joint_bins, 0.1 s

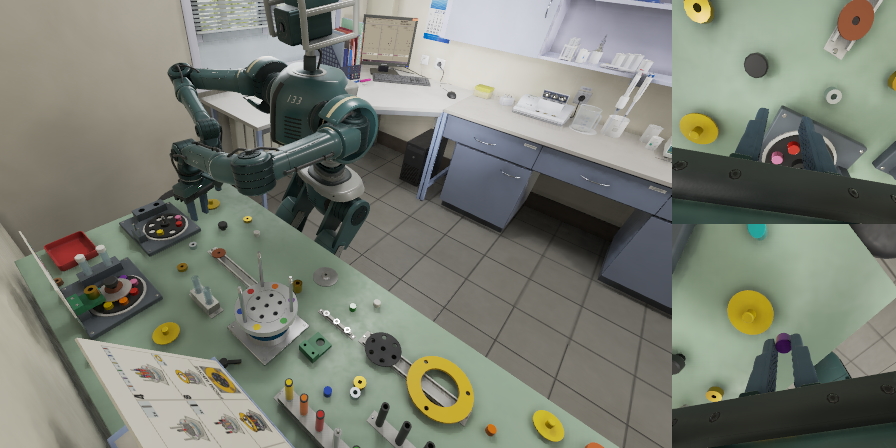R joints 87 51 -108 135 -106 76 111, 299 -168 63, 0 1 -100, -43 -90 -1, 17. L joints 89 10 -102 93 87 -78 18, 419 -24 80, 2 0 -100, 90 43 2, 35. Torso joints 385. Base. Camera 630 855 739, -51 -58 -63, -78 62 7

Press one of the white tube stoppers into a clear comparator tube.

129 122 134 112 136 129 138 24 129 141 124 152 122 130 140 81 128 128 128 128
